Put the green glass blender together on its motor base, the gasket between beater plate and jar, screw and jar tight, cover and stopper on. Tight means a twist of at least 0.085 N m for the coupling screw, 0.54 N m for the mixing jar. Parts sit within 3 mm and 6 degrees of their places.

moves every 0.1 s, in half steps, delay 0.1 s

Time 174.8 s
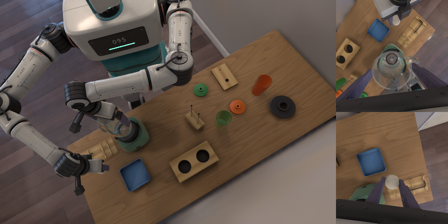C570 R394728263500600500400500492044e338643310 L417687308501600501403500523128e487632332

L512462504500496500460e507468508
L527466504500492500460e523460512
L552476508500484500460e548472510
L575488510500476500478
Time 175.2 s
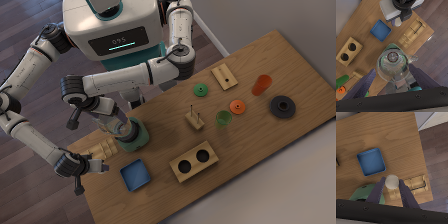C570 R394728263500600500400500492044e338643310 L421679309501600500402501518088e493626334

L593494515502472501500
L600498518502470501500
L602504519501470498500
L602510519501468498500
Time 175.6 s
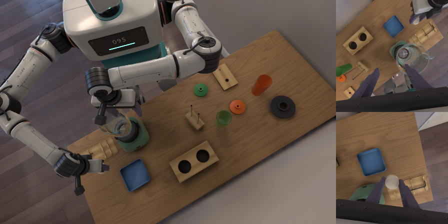C570 R395728263500600500400500492044e338643310 L442678312500600500400500496074e515626339

L606518516503468499500
L608528516503470499500e591516550
L605534514501470498500
L601532512501470498500
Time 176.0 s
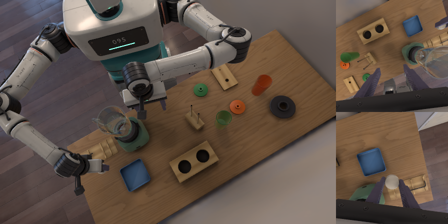C570 R395728263500600500400500492044e338643310 L466683316500600500404500472074e535630350

L600534514503470499500
L601534516501470498500
L599532520501470498500
L599532520501470498500
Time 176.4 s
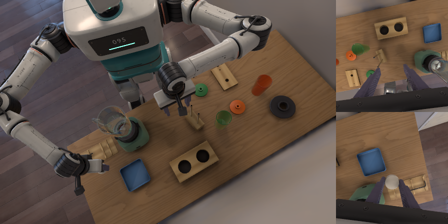C570 R394728263500600500400500492044e338643310 L488690320500600500413500451074e551637365

L601536516501470498500e549522578
L604536511501470498500e541520576
L606536510501470498500e534522575
L606538512500470500500
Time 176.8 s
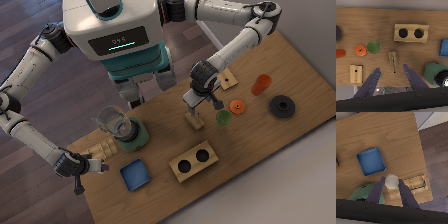C570 R394727263500600500400500492044e338643310 L511698323500600501427500432074e560642383

L604538516500468500500
L603536517501470498500
L601534516501470498500
L598532517499470497500
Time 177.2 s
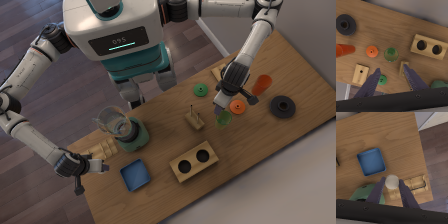C570 R394727263500600500400500492044e338643310 L534707327499600501445501416074e564647398

L600532518499470497500
L602534519501470498500
L600534518500470500500
L599532520498470499500
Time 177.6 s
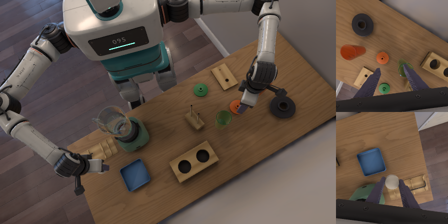C570 R394728263500600500400500492044e338643310 L557714331499600501466501406074e564650407

L600532523499468497500
L599534520501470498500
L603536517501470498500
L605536514499470497500
